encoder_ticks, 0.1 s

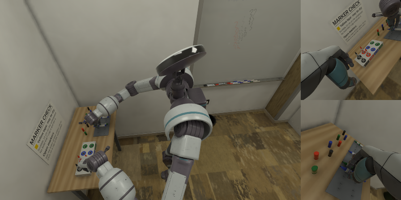R joints 57 35 -65 87 31 -110 128, 689 -268 861, 1 4 -100, 6 -100 -4, 10, tips 21 48 153, 34 77 154, 9 78 154. L joints 36 53 -31 124 47 -77 28, 582 228 1045, 0 0 -100, -94 34 0, 40, tips 21 -28 153, 34 -88 154, 9 -88 154. Torso joints 567. Base. Camera 189 689 2056, -1 -72 -69, -100 5 -5
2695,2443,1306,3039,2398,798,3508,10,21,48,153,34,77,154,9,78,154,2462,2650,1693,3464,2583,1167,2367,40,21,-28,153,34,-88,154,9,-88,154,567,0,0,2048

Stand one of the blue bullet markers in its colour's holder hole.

2688,2494,1331,3099,2442,866,3475,0,22,58,150,33,71,153,9,74,153,2462,2650,1692,3464,2582,1167,2368,40,21,-28,153,34,-88,155,9,-87,154,567,0,0,2048
